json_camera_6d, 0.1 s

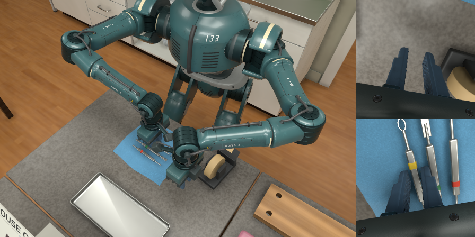R -78 92 1033, 2 63 77, -62 62 -48, 16. L 20 187 870, 1 63 78, 62 -61 49, 22. Base. Camera 877, -1 -62 -78
{"right": {"position": [-0.078, 0.092, 1.033], "rotation": [0.783, 0.471, -0.406, -0.621, 0.616, -0.485], "gripper": 0.016}, "left": {"position": [0.020, 0.187, 0.870], "rotation": [-0.783, -0.482, 0.394, 0.622, -0.613, 0.487], "gripper": 0.022}, "base": [0.000, 0.000, 0.000]}

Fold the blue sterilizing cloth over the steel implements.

{"right": {"position": [-0.080, 0.087, 1.027], "rotation": [0.782, 0.472, -0.407, -0.623, 0.615, -0.484], "gripper": 0.022}, "left": {"position": [0.020, 0.187, 0.870], "rotation": [-0.783, -0.481, 0.394, 0.622, -0.613, 0.487], "gripper": 0.022}, "base": [0.000, 0.000, 0.000]}
